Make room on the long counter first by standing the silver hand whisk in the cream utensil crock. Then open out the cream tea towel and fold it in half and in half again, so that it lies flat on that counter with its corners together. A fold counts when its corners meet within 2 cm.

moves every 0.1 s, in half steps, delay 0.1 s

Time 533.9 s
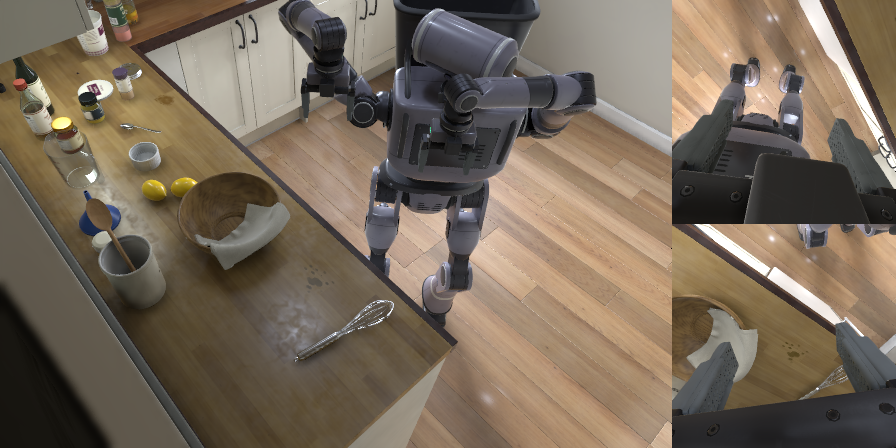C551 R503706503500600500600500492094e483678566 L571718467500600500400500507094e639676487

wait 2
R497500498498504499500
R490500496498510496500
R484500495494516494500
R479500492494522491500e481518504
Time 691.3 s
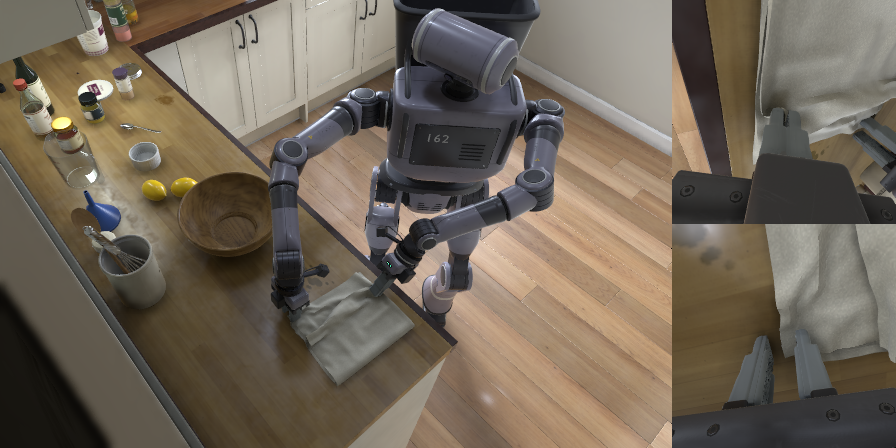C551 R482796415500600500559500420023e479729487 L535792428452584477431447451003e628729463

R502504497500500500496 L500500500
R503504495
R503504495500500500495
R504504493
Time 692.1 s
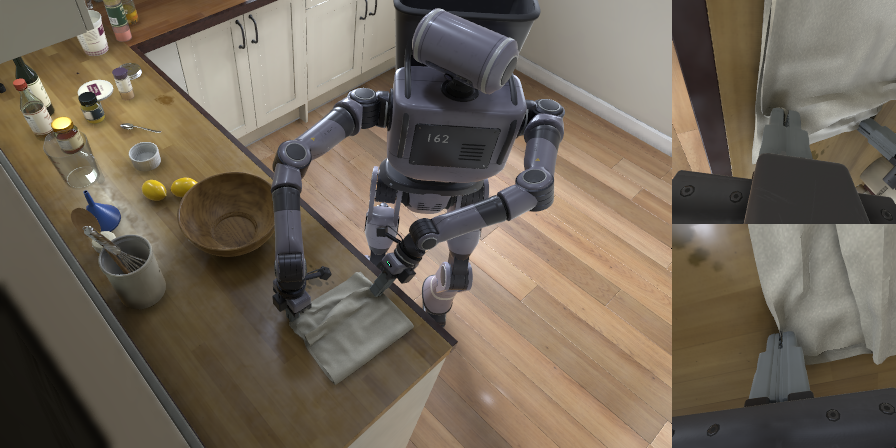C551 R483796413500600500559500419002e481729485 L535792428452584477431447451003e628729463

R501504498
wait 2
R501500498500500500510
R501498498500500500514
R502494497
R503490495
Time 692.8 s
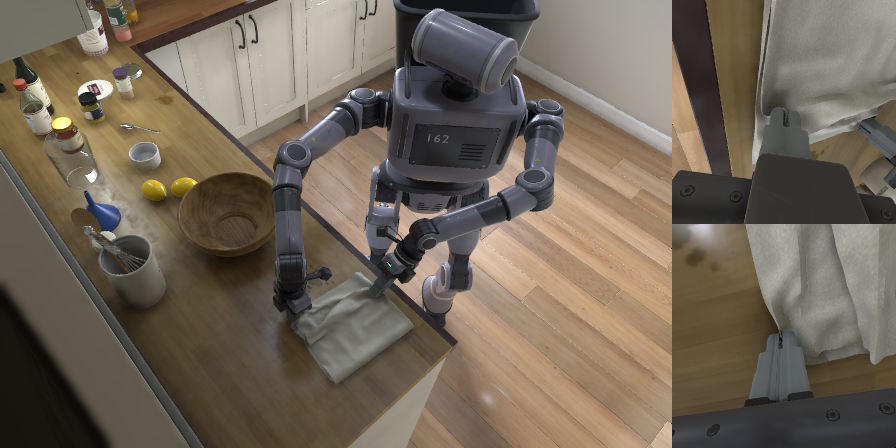C551 R484796413500600500559500419002e481729484 L535792428452585477431447451003e628729463

R505490496
R505492496
R503494495
R502494497
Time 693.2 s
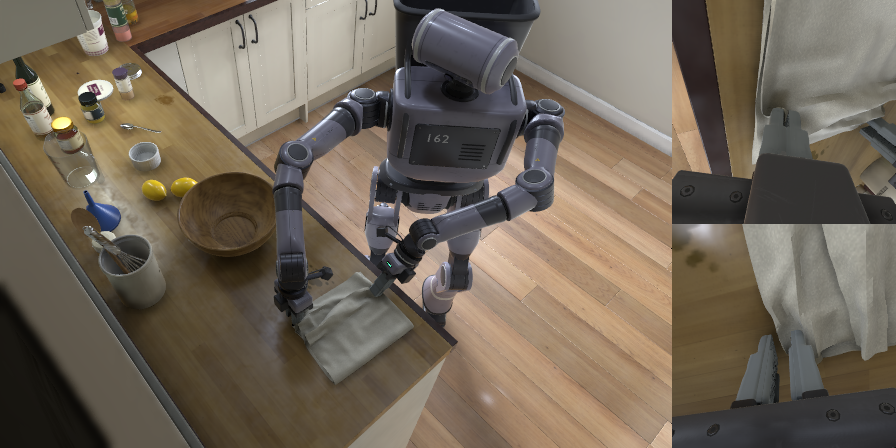C551 R484794412500600500559500419016e482729484 L535792428452585477431447451003e628729463

R501498498
hold
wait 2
R500498500
R499494502
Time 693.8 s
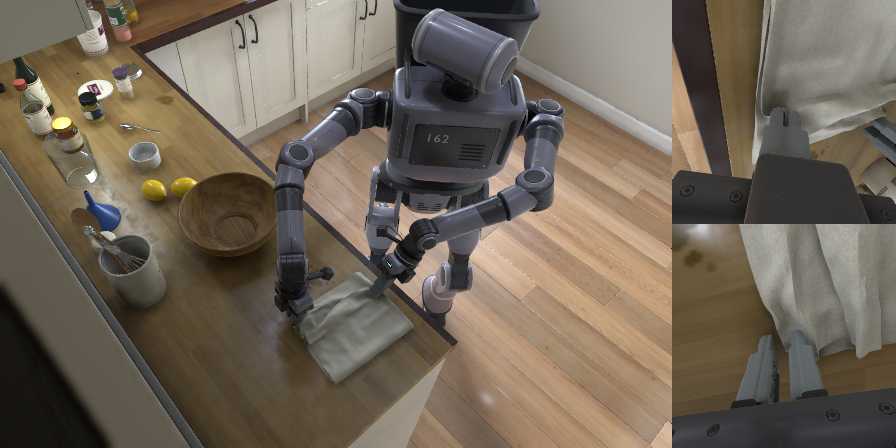C551 R485793411500600500559500419016e483729483 L535792428452585477431447451003e628729463

R499488502
R498482503
R496480507
R493484512500500500504
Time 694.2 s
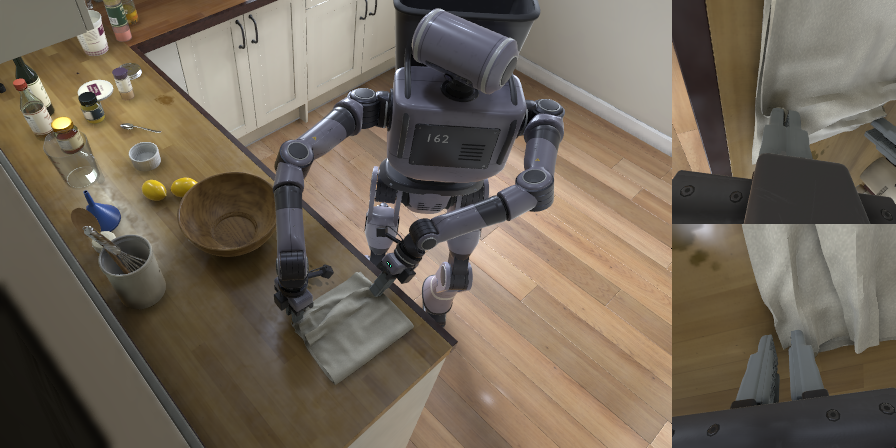C551 R484791412500600500559500419016e482727484 L535792428452585477431447451003e628729463

R488488516
R484492521500500500506
R484494521
R487496518
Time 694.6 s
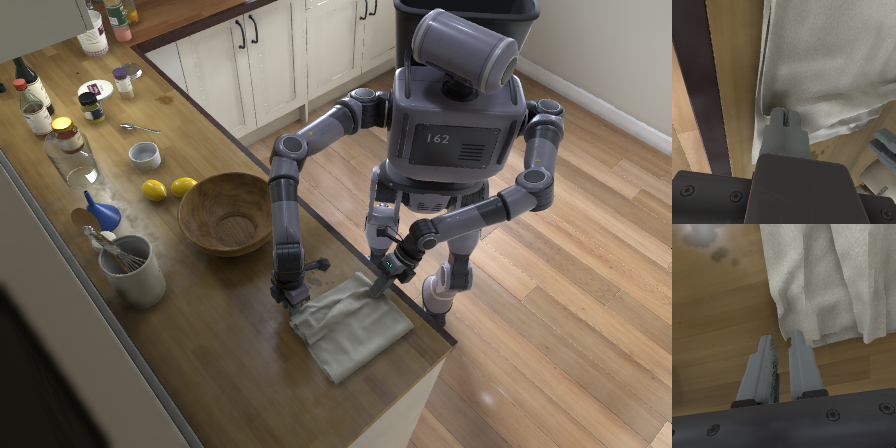C551 R482788415500600499559500420016e478725487 L535792428452585477431447451003e628729463

R491498511
R495498508
hold
hold
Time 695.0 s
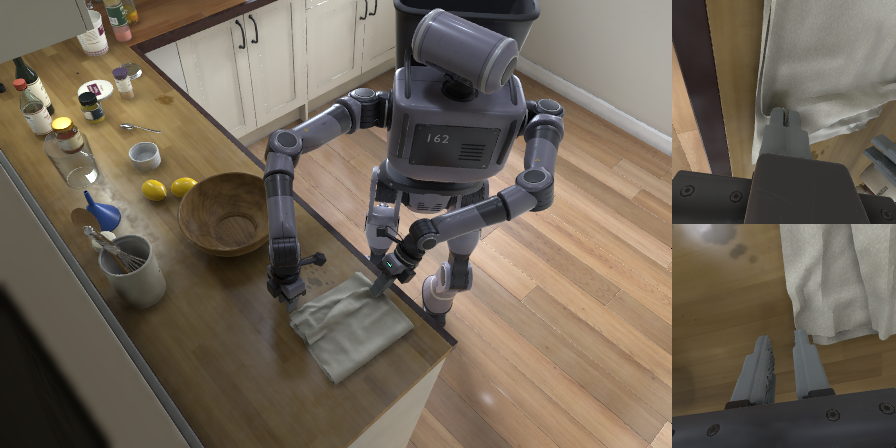C551 R480787418500600499559500420022e475725490 L535792428452585477431447451003e628729463

hold
R503500495
R509500489498500499504
R517498480494500501500
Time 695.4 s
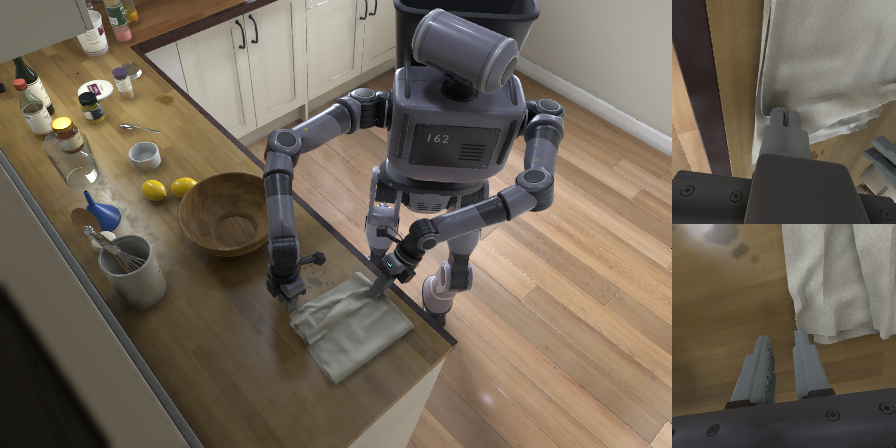C551 R480787417500600499559500420022e476725490 L535792428452585477431447451003e628729463

R524496470492500502507
R531494458489500502500
R535494451489500502504
R539494449488498504500
